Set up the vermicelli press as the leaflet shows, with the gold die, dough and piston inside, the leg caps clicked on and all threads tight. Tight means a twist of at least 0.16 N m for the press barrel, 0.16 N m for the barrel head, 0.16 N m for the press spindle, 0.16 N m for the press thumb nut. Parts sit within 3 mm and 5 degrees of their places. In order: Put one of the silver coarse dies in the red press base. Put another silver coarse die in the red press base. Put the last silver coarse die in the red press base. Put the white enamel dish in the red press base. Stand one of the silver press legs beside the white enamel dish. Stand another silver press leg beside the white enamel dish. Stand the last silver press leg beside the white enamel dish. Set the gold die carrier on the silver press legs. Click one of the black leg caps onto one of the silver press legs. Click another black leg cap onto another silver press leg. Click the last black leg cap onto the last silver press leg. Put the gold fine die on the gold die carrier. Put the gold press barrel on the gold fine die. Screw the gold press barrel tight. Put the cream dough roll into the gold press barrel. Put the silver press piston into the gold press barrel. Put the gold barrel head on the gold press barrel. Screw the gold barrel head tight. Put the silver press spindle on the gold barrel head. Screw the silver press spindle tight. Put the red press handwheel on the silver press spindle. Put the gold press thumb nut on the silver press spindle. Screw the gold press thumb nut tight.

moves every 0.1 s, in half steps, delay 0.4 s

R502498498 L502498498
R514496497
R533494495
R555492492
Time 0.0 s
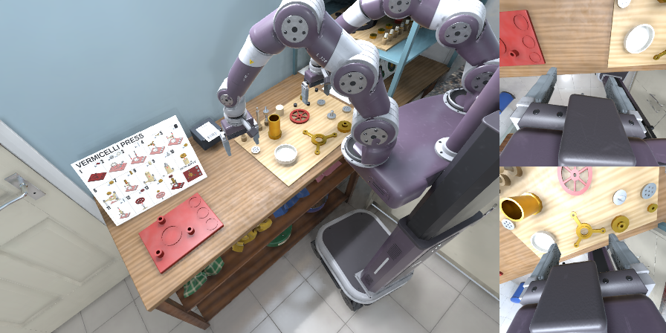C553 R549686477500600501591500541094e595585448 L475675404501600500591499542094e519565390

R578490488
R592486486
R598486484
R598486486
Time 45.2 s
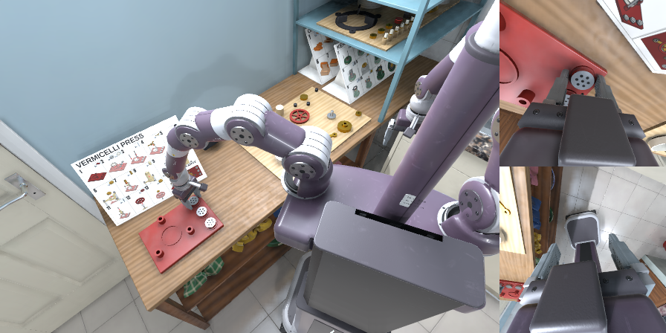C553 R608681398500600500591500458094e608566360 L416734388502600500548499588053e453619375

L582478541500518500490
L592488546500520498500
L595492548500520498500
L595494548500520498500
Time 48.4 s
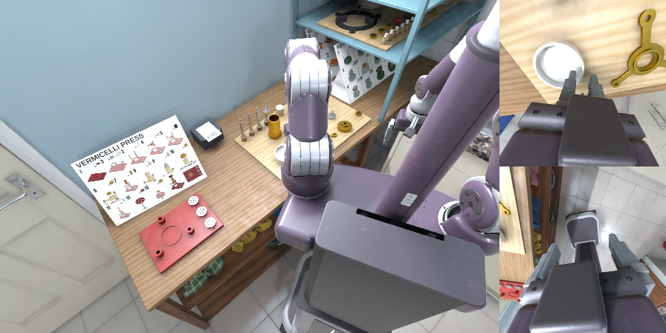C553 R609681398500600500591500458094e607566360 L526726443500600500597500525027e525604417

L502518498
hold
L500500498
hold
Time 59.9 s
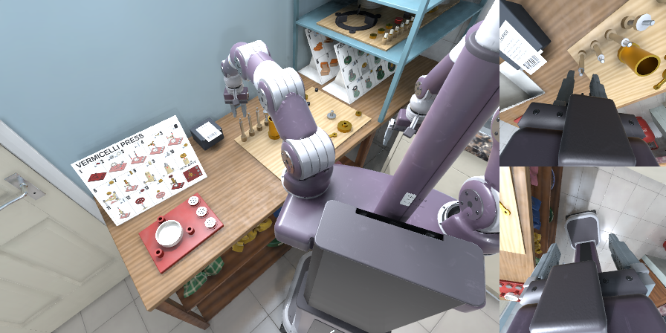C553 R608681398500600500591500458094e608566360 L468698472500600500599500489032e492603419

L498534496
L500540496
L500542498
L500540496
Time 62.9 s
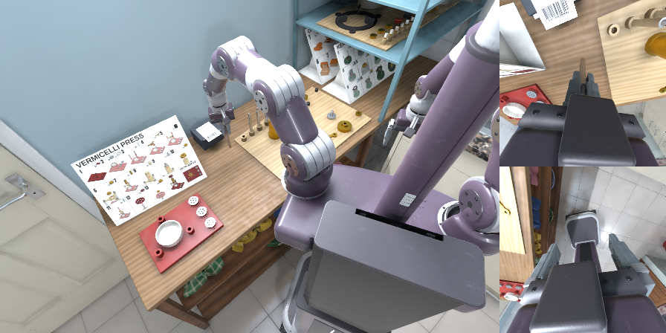C553 R608681398500600500591500458094e608566360 L450699440500600501596500528013e480591402

L448496400498466500500
L446496400498466502500
L446498398498466502500
L446498398498466500500
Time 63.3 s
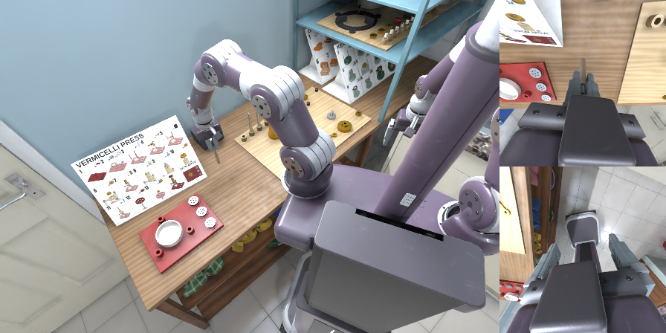C553 R608681398500600500591500458094e608566360 L439699421500600501587499548013e473588390

L448498400500466500500
L448498400500466502500
L446498398498466502500
L446498398498468502500
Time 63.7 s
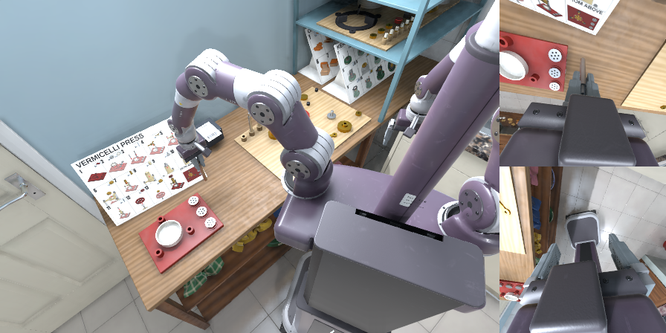C553 R608681398500600500591500458094e608566360 L426699397500600500570500571013e466587378

L446498400498466502500
L446496400500466502500
L446496400500466500500
L446498398498466500500
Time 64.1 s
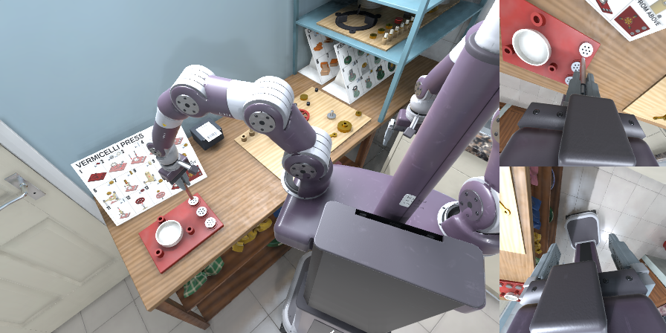C553 R608681398500600500591500458094e608566360 L414699376500600500550500586013e460589366

L448500400498466502500
L450502402498466502500
L453506411500470502500
L465514432500480502500
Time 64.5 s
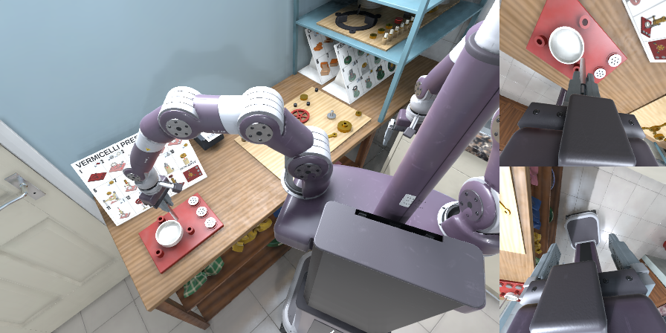C553 R608681398500600500591500458094e608566360 L404699358501600500529499596013e454595354

L480518460498490502500
L492512481498496502500
hold
hold
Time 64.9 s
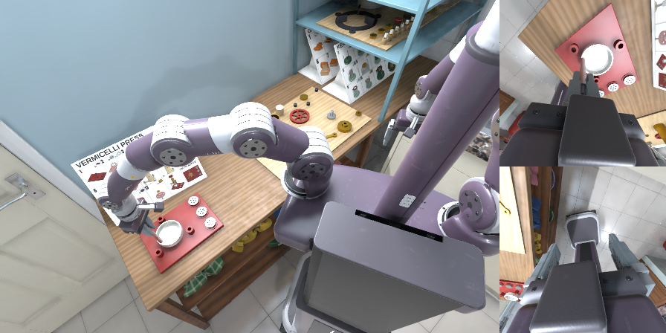C553 R608681397500600501591500458094e608566360 L393700338500600500507500600013e449604343

hold
hold
hold
L502498502
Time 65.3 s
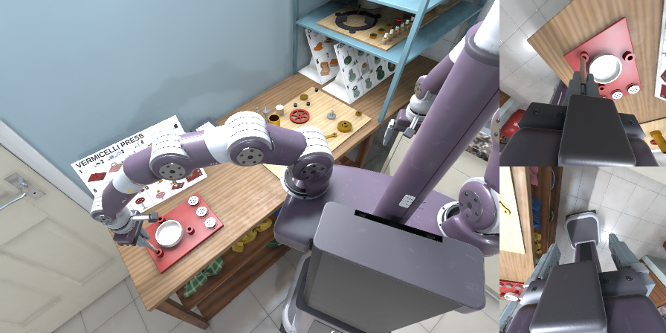C553 R608681398500600501591500458094e608566360 L391703334500600499504501600013e448606342

hold
L502496502
hold
hold
hold
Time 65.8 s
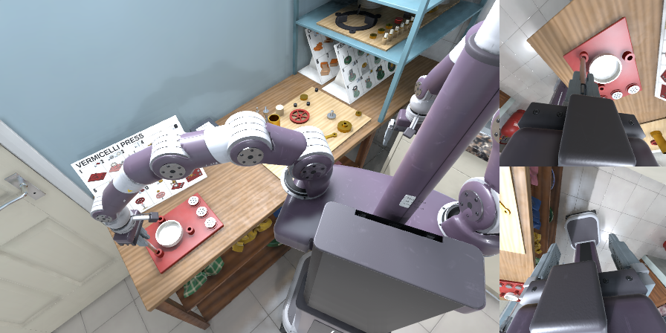C553 R608681397500600501591500458094e608566360 L391703335500600499504501600013e448606342

L504500500
L504504500
L504506502
L504506502
L504506500
L504506500
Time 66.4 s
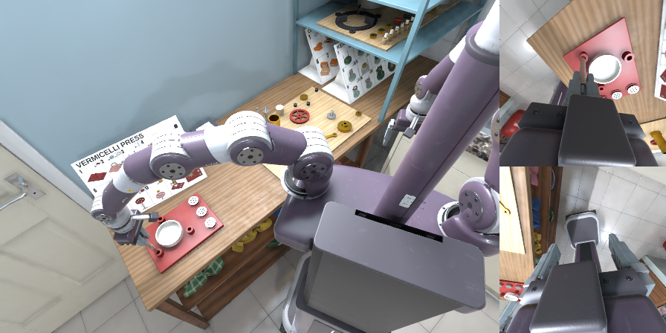C553 R608681397500600501591500458094e608566360 L391703335500600499504501600013e448607343

L502506500
L502508500
L502508500
L502508500
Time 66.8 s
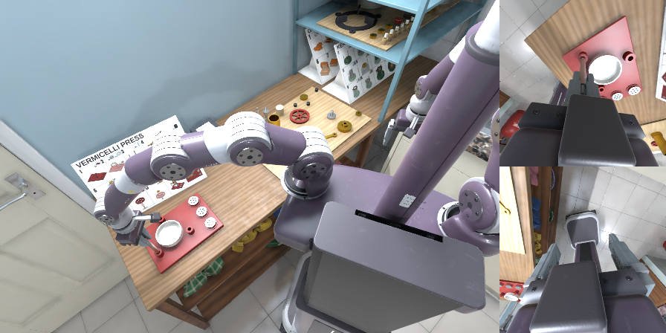C553 R608681397500600501591500458094e608566360 L391705335500600499504501600013e448608343

L502506500
L504506500
L504506500
L502508500
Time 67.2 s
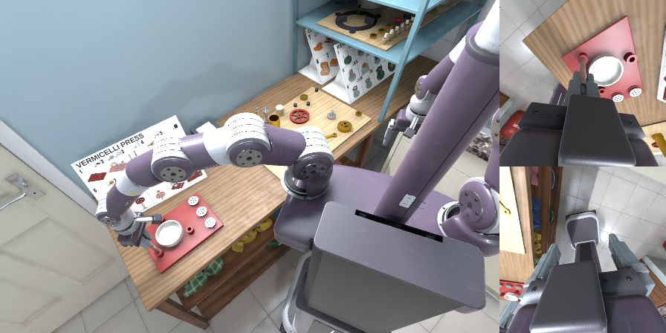C553 R608681397500600501591500458094e608566360 L391708335500600499504501600013e447610343

L502508500
L502508500
L504506500
L504506500
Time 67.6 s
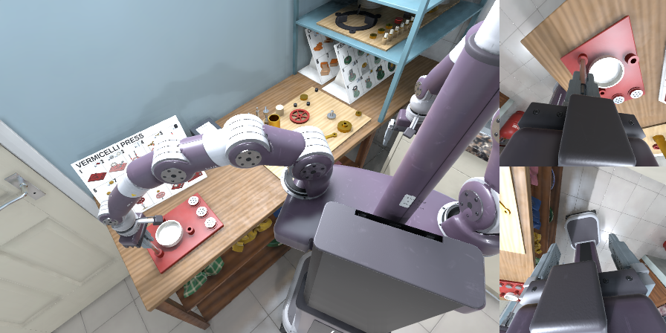C553 R608681397500600501591500458094e608566360 L391710335500600499504501600013e447612343

L504504500
hold
hold
L502500500500500500514
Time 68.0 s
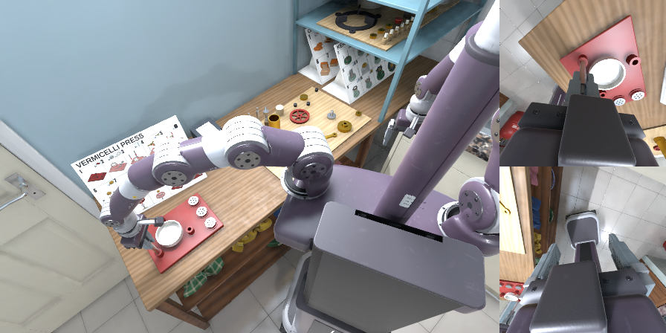C553 R608681397500600501591500458094e608566360 L391712335500600499504501600013e447613343

L502500500500500500512
hold
hold
hold
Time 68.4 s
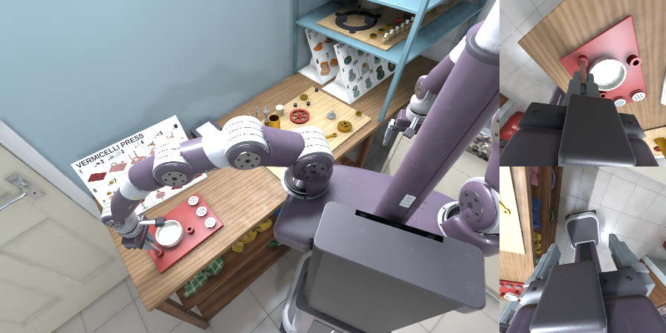C553 R608681397500600501591500458094e608566360 L391713335500600499504501600027e447613343

hold
L502488500
L502472500
L504456500
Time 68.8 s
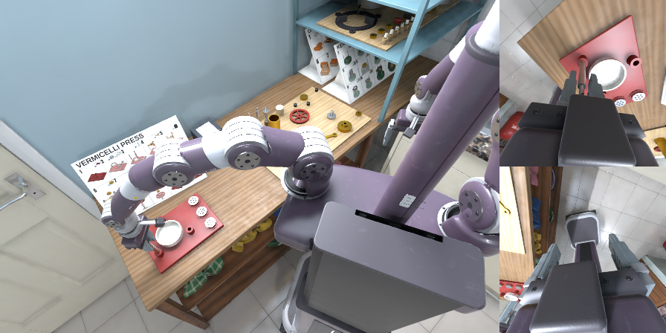C553 R608681397500600501591500458094e608566360 L391713335500600499504501600025e447614343

L504448498
L506446503
L507446511500502500500
L521454532500506500500
